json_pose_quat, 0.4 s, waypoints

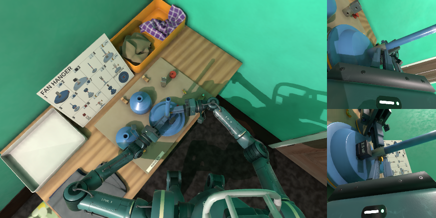R 501 203 117, -22 97 -11, 10 13 99, 12. L 455 238 116, 81 -59 0, -35 -48 81, 9. Base. Camera 210 221 1059, 30 2 -95, 8 -100 0
{"right": {"position": [0.501, 0.203, 0.117], "rotation": [0.117, 0.034, -0.743, -0.658], "gripper": 0.012}, "left": {"position": [0.455, 0.238, 0.116], "rotation": [0.501, 0.699, 0.107, 0.500], "gripper": 0.009}, "base": [0.000, 0.000, 0.000]}

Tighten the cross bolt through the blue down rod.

{"right": {"position": [0.501, 0.202, 0.116], "rotation": [0.118, 0.034, -0.744, -0.657], "gripper": 0.000}, "left": {"position": [0.455, 0.238, 0.118], "rotation": [0.244, 0.677, -0.199, 0.665], "gripper": 0.000}}
